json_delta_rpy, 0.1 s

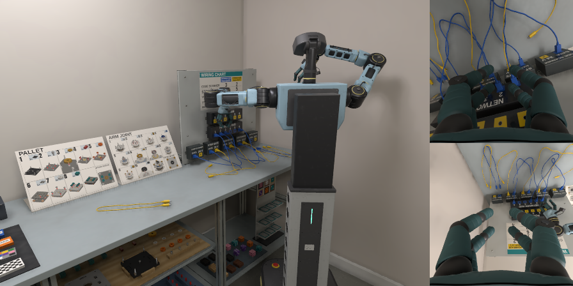R 402 -19 545, 45 37 -81, -64 77 0, 25, tips 19 -20 131, 19 20 131, -19 20 131, -19 -20 131. L 436 454 255, 1 0 -100, -42 91 0, 24, tips 18 20 131, 19 -20 131, -19 -20 131, -19 20 131. Base. Camera -1458 350 626, 96 9 -25, 9 -100 -2

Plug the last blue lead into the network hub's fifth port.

{"right": {"position": {"x": 0.4, "y": -0.1, "z": -0.1}}, "left": {"grip": 0.22}, "base": {"forward": 4.1, "left": -0.9, "turn_left": 1.9}}
